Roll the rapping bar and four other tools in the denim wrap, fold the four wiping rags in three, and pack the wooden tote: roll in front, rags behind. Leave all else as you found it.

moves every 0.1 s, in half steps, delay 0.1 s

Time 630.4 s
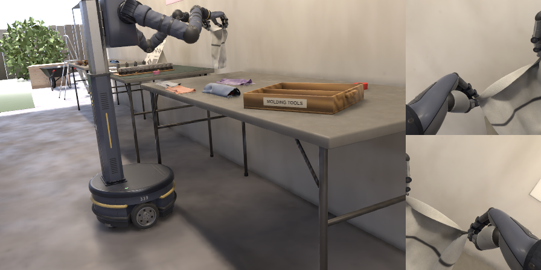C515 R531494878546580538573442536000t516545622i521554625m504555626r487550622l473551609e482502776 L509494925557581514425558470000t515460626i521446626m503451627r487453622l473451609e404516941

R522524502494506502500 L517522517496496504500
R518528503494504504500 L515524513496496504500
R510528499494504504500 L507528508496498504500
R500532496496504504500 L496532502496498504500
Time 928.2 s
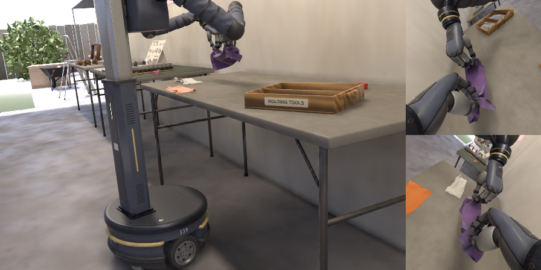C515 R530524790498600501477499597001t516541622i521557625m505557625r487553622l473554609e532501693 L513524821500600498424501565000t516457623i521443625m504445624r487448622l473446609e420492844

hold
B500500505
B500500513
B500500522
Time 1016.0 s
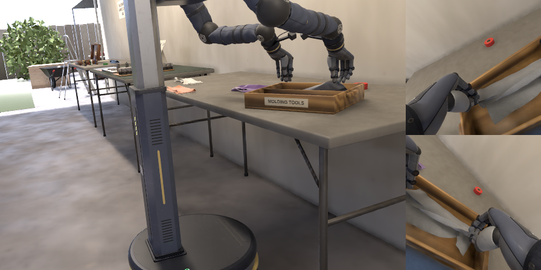C515 R615554610498600508565495576000t516544621i521558624m504558624r488556622l473557609e547491532 L580554647508600499435504424000t514456624i522448626m504450625r487449622l473447610e505503689

Lt502487495i499509496
Lm501503498
Lt502490496i498508497m501503498
Lt502489496i498509497
Lt503487494i499511496m500504498
Lt503488495i499511496
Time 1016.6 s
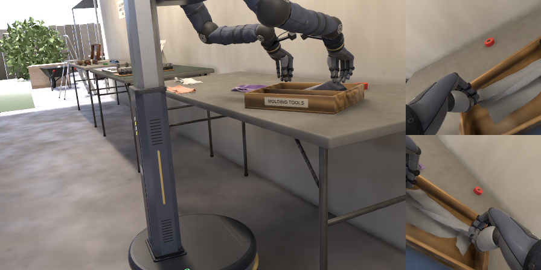C515 R615554610498600508565495576000t516544621i521558624m504558624r488556622l473557609e547491532 L580554647508600499435504424000t514454623i521447626m504450625r487449622l473447610e505503689

Lt502489496i499509497
hold
Lt502490497m501503499
Lt502493497i499508497m501502499
Lt502494498i500507497
Lt502494498
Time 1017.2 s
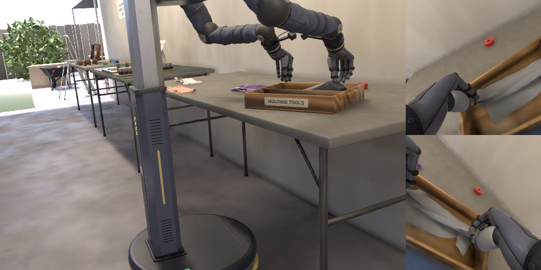C515 R615554610498600508565495576000t516544621i521558624m504558624r488556622l473557609e547491532 L580554647508600499435504424000t514454624i521448626m504450625r487449622l473447610e505503689

Lt502489496i499508497m500503499
Lt502488495i498509496
Li498509497
Lt502491496i499508497
Lt503490496i499509497
Lt502491497
hold
Li500508497
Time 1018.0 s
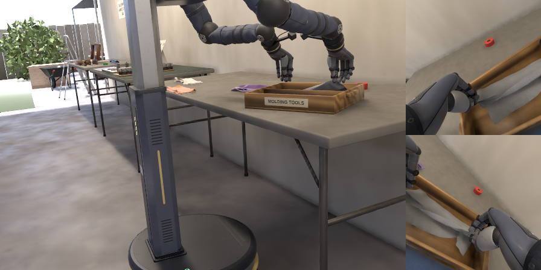C515 R615554610498600508565495576000t516544621i521558624m504558624r488556622l473557609e547491532 L580554647508600499435504424000t514454624i521448626m504450625r487449622l473447610e505503689

Lt502492497i500507497
Lt502493497
Lt502492497
L500504500502500498500t502496498i499505498m500501499r500499500l499498500
L498510500504500498500t501501500i499501499m500498500r500498500l499497500
L496520500506498498500t501512501i500492500m500495499r500490500l498489500
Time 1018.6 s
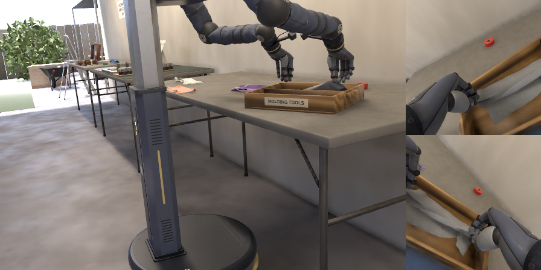C515 R615554610498600508565495576000t516544621i521558624m504558624r488556622l473557609e547491532 L580554647508600500435505424000t514455623i521448626m504450625r487449622l473447610e505503689

L494526500508498495500t501506501i500498500m500496500r500497500l500497500
L494530500508500493500t501512501i500489501m500489501r500491500l501493499
L492532501508500495500t500503500i500498500m500495501r500498500l501499499
L494528500506500496500t500510500i500491499m500489500r500492499l500493500e500502494
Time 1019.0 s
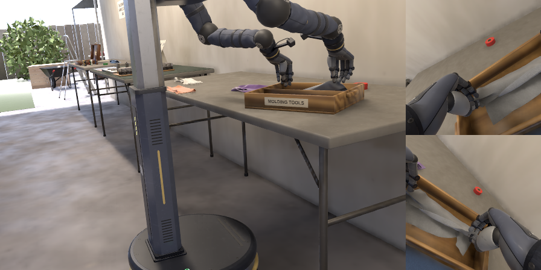C515 R615554610498600508565495576000t516544621i521558624m504558624r488556622l473557609e547491532 L579559648512599505436511424005t515463624i521442626m504444625r487442622l472440609e504504686

L496522500504500498500t500509500i500493499m500492500r500492500l500491500
L498520502
L498522502r500496500
L498524502
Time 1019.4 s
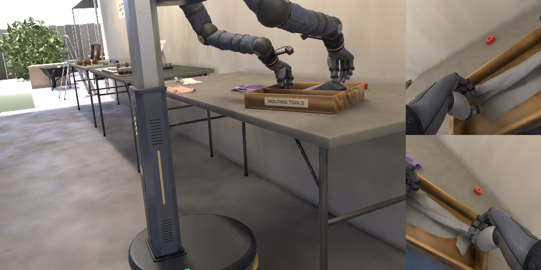C515 R615554610498600508565495576000t516544621i521558624m504558624r488556622l473557609e547491532 L578564648513599508436515424026t515474625i521433625m504433626r487433622l472431609e503504685

L498524502
L500518500
L500512500
hold
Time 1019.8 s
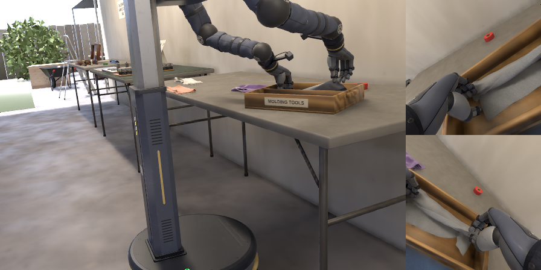C515 R615554610498600508565495576000t516544621i521558624m504558624r488556622l473557609e547491532 L578569648513599508436514424028t515475624i521432625m504432626r487431622l473429609e503505684

hold
hold
L500504502502500498500t501497500i500501500m501502500r500506500l500506500
L500502504504500496500t501490498i500504499m501503499
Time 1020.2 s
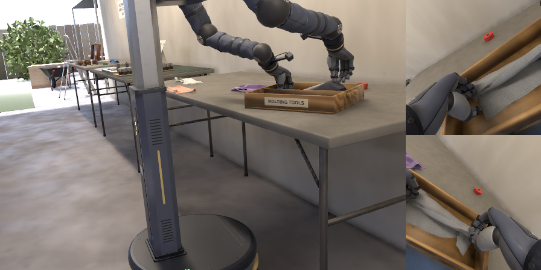C515 R615554610498600508565495576000t516544621i521558624m504558624r488556622l473557609e547491532 L578569648513599508436514424027t514474624i521432625m504432626r487431622l473430609e503505683

L502504504506500496500t502484496i499507498m500505498
L502504504508500495500r500503500l500503500
L502500504508500495500t501491497i500505499m500503499
R500498500 L500500504508500493500t500498500i500502500m500501500r500502500
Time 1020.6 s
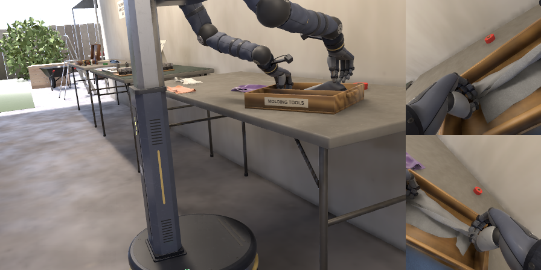C515 R616554610498600508565495576000t516544621i521558624m504558624r488556622l473557609e547491532 L579570649517598512437520425007t516460621i520438623m504437624r487438622l473436609e503505683

L502498502507500491500t500497500i500503500m500502500l500501500
L502498502509500491500t500500501i500501500r500502500l500501500
L502500502509500491500m500502500r500502500l500502500
L500502502508500493500t499504502i500499501m500501501r500503500l500503500
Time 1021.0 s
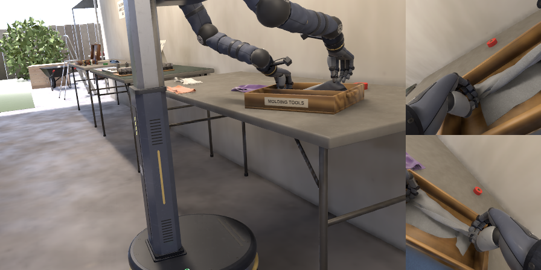C515 R615553610498600508565495576000t516544621i521558624m504558624r488556622l473557609e547491532 L579570650522596518438528427002t516457621i521441623m504439624r487440622l473438609e503505681

L500500502506500496500
Lt500502501i500500501r500502500l500502500
Li500501500m500502500r500502500l500502500
Lt500499500i500502500
hold
